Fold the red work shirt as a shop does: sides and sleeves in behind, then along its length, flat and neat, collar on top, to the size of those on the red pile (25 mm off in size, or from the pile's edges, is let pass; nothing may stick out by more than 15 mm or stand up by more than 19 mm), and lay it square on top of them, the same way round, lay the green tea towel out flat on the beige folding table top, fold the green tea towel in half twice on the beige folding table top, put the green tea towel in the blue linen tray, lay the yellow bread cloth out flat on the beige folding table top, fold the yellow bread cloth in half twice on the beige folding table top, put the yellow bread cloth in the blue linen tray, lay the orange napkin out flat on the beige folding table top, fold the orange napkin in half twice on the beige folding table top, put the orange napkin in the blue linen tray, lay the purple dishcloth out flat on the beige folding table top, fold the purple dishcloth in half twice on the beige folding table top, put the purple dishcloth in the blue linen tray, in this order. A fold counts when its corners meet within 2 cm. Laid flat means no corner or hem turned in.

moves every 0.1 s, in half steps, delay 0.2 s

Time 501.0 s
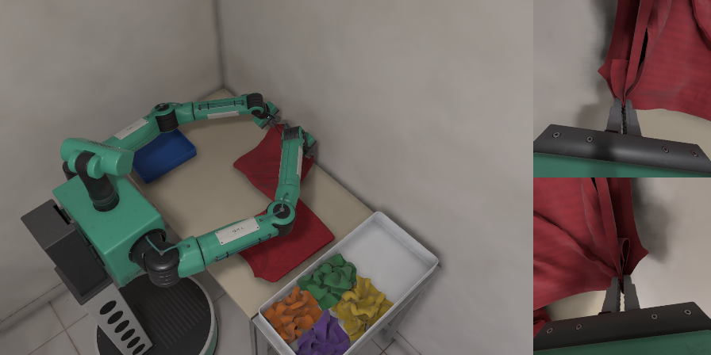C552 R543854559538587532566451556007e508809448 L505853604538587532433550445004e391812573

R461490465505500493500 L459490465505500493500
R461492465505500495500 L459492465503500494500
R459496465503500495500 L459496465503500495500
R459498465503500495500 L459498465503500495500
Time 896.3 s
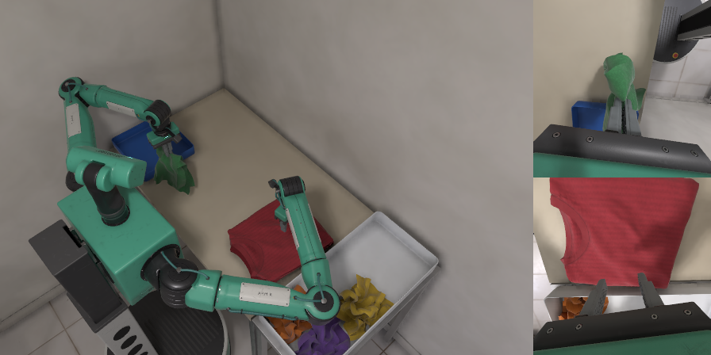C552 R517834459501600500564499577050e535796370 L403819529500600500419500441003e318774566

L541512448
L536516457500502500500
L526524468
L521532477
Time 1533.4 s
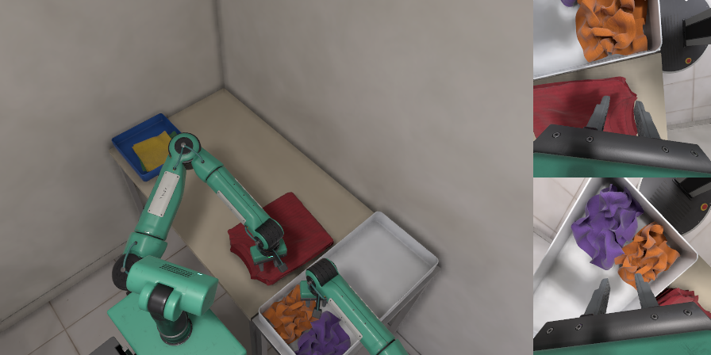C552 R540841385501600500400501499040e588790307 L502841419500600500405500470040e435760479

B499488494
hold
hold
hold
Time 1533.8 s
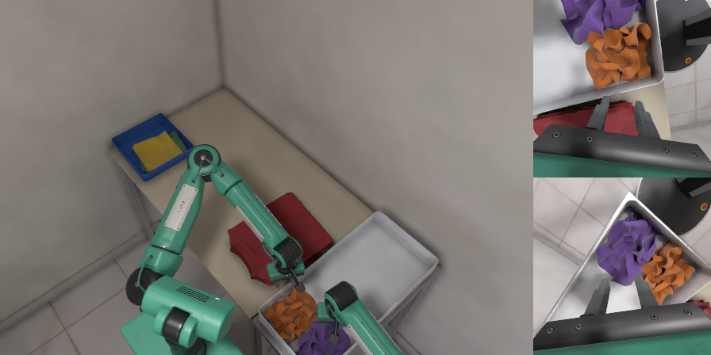C552 R549841371500600500400500504040e594790292 L513841406500600500404500474040e448760470

hold
hold
hold
hold
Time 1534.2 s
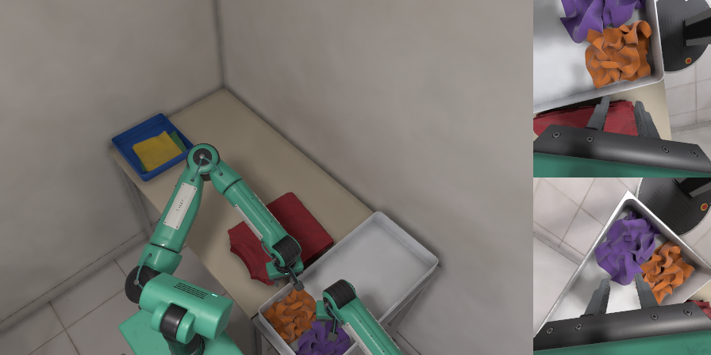C552 R548841372501600499400501503040e594790292 L512841407500600500404500474040e448760470

R496500503500504500500 L494498501500504500500
R497502505500508500500 L488498504500508500500
R493504509500514500500 L481500507500514500500
R490508515500520500500 L473500512500520500500
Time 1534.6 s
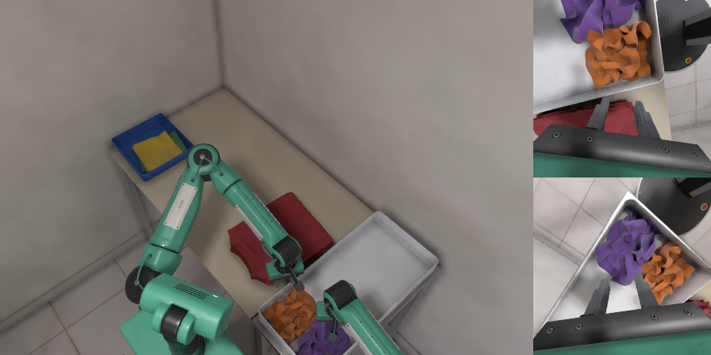C552 R548841372501600499400501505040e594790292 L512841407500600500403500475040e448760470

R487512520500526500500 L466498515500526500500
R487514522502530500500 L462498515500530500500
R487514524502532500500 L460498516500534500500
R489514522500534500500 L461498513500534500500
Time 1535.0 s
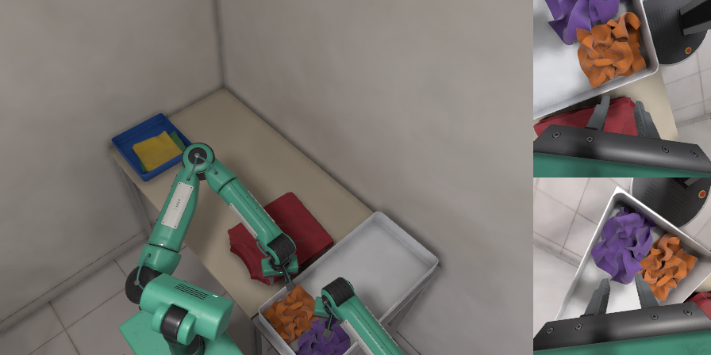C552 R547843375500600499402501518040e594791296 L507841409500600500401500488040e443761472

R489516520500532500500 L465498513500534500500
R489518520502530500500 L467500513500532500500
R491518519502528500500 L471502510500532500500
R490518517500526500500 L473502506500534500500e476504505
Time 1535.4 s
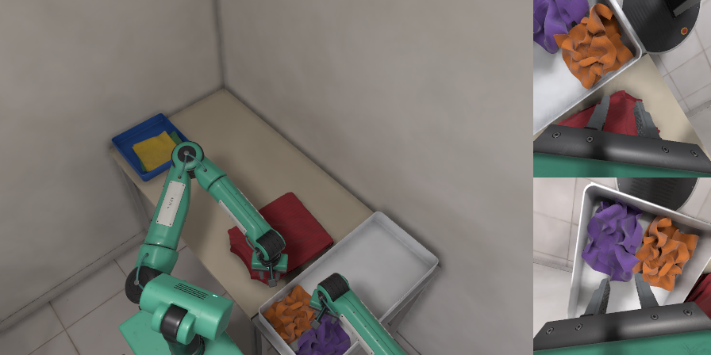C552 R544847380500600500410500543040e593793302 L499841413501600500401501516040e432764476

R490520515500526500500 L476500503500534500500
R490520514500526500500 L478500505502532500500
R490520514500526500500 L480502505502532500500
R492520513500524500500 L480502505500532500500
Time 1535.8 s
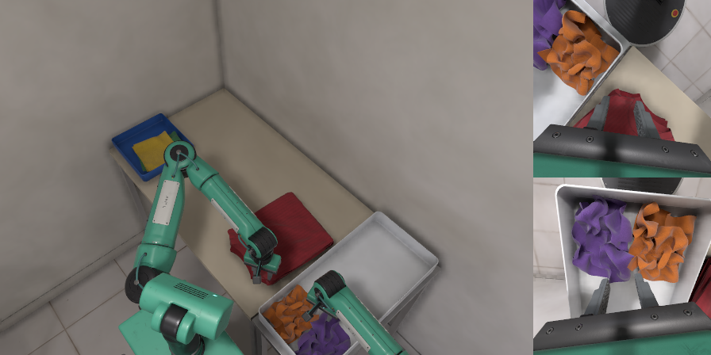C552 R543851384500600500420500560040e592796307 L493841414501600499408501539040e427765477

R492518513502522500500 L482500502500530500500
R493514511502518500500 L484500500500524500500
R495510507500514500500 L488500500500518502500
R496506503500508500500 L494500499500510502500
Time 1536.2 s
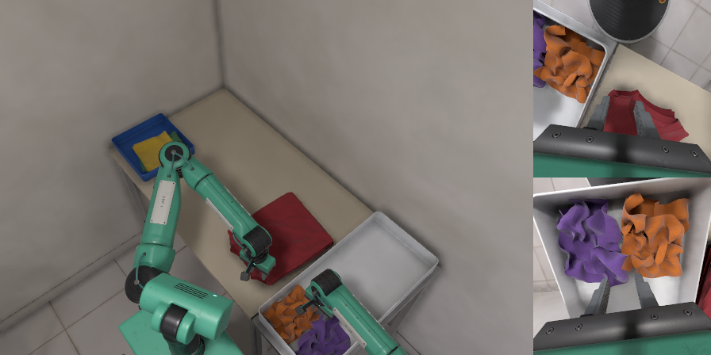C552 R541855388500600500432500573040e591798310 L490842416501600500419501559040e423767478

L498500498500504500500
L498498498
L498498498
hold
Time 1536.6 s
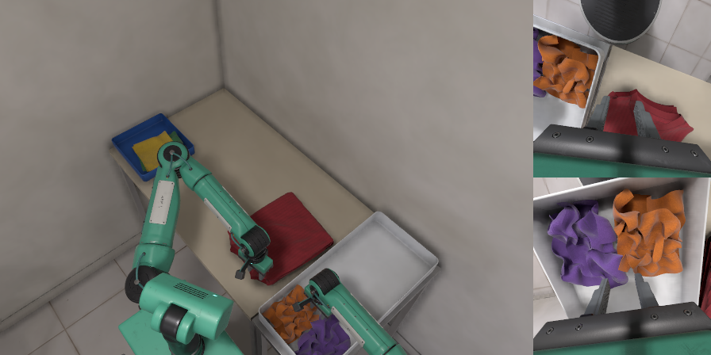C552 R541857388500600500435500576040e591799311 L489842416500600500423500564040e422767478

hold
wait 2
R500498498 L502500498
hold
hold
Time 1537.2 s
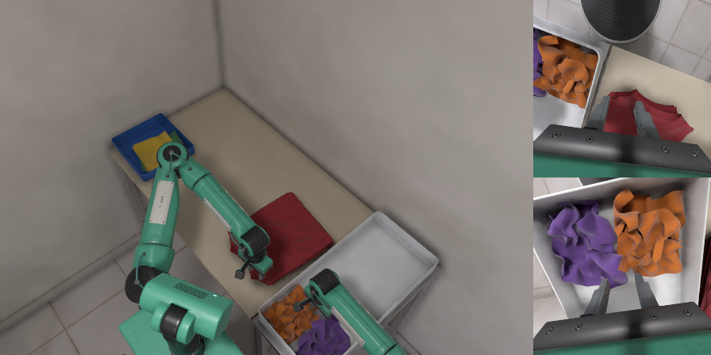C552 R541857388500600500435500576040e591799311 L489842416500600500423500564040e423767478

hold
R499502496500502500503
R499506496500506500493
R499510496500510500500
R499514496500514500494
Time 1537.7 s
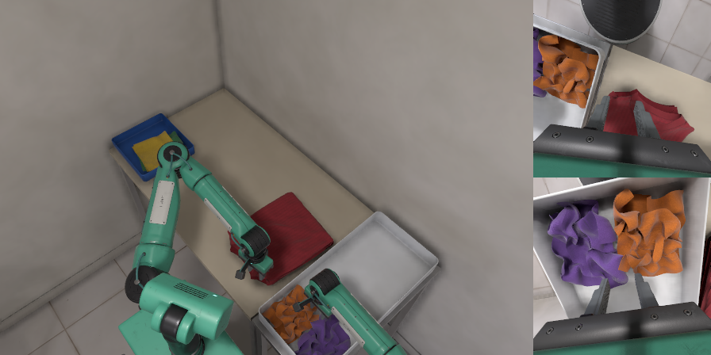C552 R541857388500600500436500576044e591799311 L489842416500600500423500564040e423767478

R499520496500518500500
R497524496500520500496e500508500
R497526496500518500500
R499526496500516500500
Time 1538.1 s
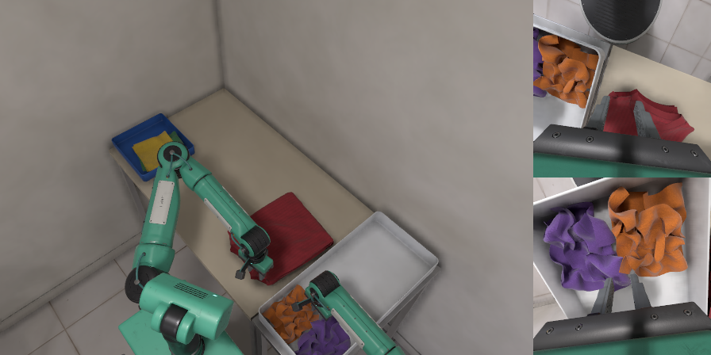C552 R541860388500600500443500582027e591801310 L489842416500600500423500564040e423767478

R499526496
R499526496
R498526498
R498524498
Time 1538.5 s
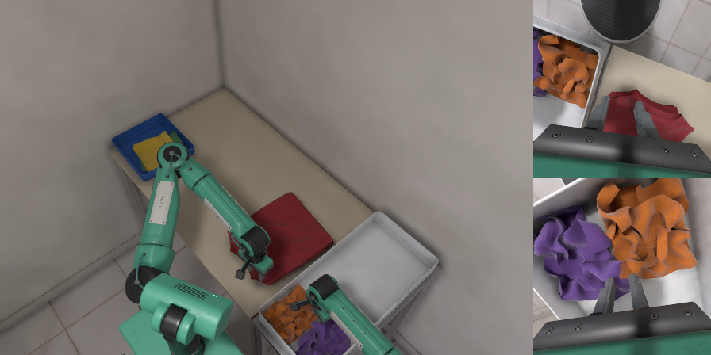C552 R541867387500600499453501588023e591804310 L489842416500600500423500564040e423768478

R498522498
R500518498
R500514498
R500508498
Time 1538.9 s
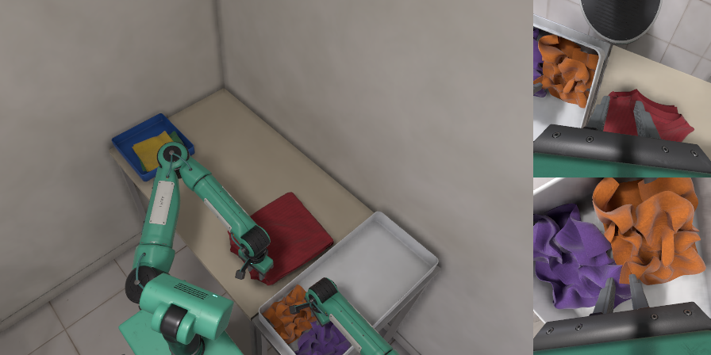C552 R540871387500600499453501588023e591806310 L489842416500600500423500564040e423768478

hold
hold
hold
R500498498502500500503
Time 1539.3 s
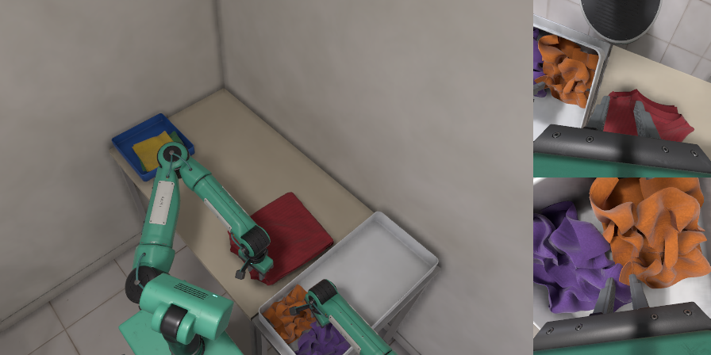C552 R541874387500600499453500588023e590807310 L489842416500600500423500564040e423768478

R500498498502500500503
R498498500500500500493
hold
R498498502500500500495
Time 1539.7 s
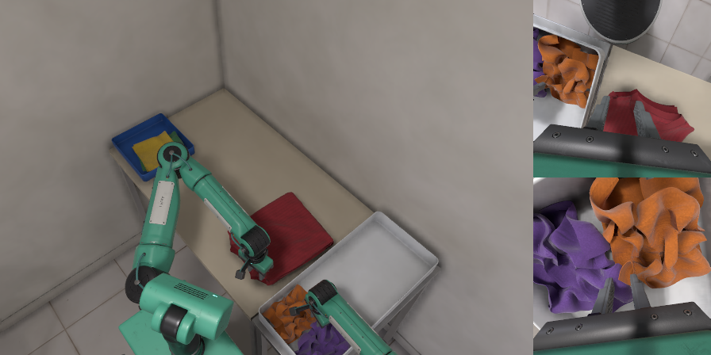C552 R541874387500600500452500588019e590808310 L489842416500600500423500564040e423768478

R496498503
R496498503500500500496
R496498503
R496498503500500500497
